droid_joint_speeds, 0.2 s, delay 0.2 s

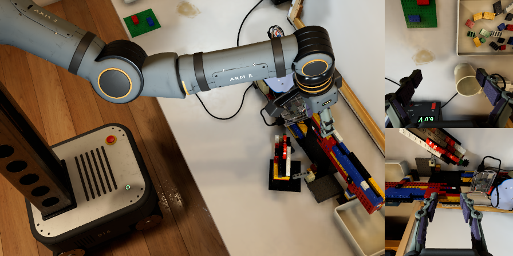R joints 44 33 49 27 -87 -21, 613 -507 155, 20 -1 -98, 0 100 -1, 47. L joints 25 0 89 0 -114 0, 532 217 136, 0 0 -100, 0 100 0, 106. Torso joints 736. Camera 256 -909 907, 12 55 -83, 92 -38 -11

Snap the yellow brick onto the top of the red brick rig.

[-0.04, 0.01, 0.06, 0.02, -0.02, 0.02, 0.72, 0.00, 0.00, 0.00, 0.00, 0.00, 0.00, 0.00, 0.000]
